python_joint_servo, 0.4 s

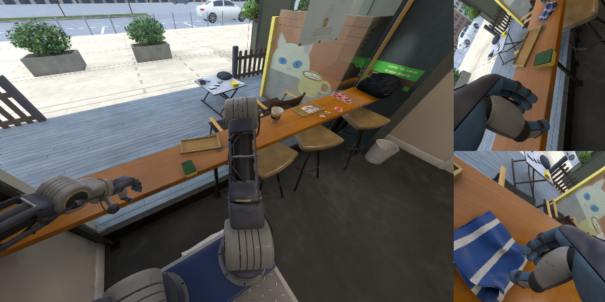R joints 26 51 -12 88 61 8 -54, 747 -486 57, 0 0 -100, 83 -56 0, 26, tips 13 20 104, 18 58 105, 4 59 105, -10 59 102. L joints 89 53 101 140 116 -32 -169, 540 132 197, 0 0 -100, -75 67 0, 28, tips 12 -19 104, 18 -60 105, 3 -59 105, -10 -60 102. Torso joints 620. Head -28 46. Camera 133 -39 712, 61 -33 -72, -48 -88 0
right.servo_j([0.453, 0.895, -0.211, 1.532, 1.058, 0.143, -0.941])
right.gripper.move(0.026)
right.move_thumb(0.013, 0.020, 0.104)
right.move_index(0.018, 0.058, 0.105)
right.move_middle(0.004, 0.059, 0.105)
right.move_ring(-0.010, 0.059, 0.102)
left.servo_j([1.556, 0.924, 1.760, 2.439, 2.023, -0.558, -2.954])
left.gripper.move(0.028)
left.move_thumb(0.012, -0.019, 0.104)
left.move_index(0.018, -0.060, 0.105)
left.move_middle(0.003, -0.059, 0.105)
left.move_ring(-0.010, -0.060, 0.102)
torso.move(0.620)
head.move(-0.497, 0.797)

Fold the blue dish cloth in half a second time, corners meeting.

right.servo_j([0.696, 0.903, 0.057, 1.494, 0.972, 0.229, -1.280])
right.move_thumb(0.012, 0.020, 0.104)
right.move_middle(0.003, 0.058, 0.105)
left.servo_j([1.555, 0.923, 1.759, 2.439, 2.021, -0.557, -2.953])
left.move_middle(0.003, -0.060, 0.106)
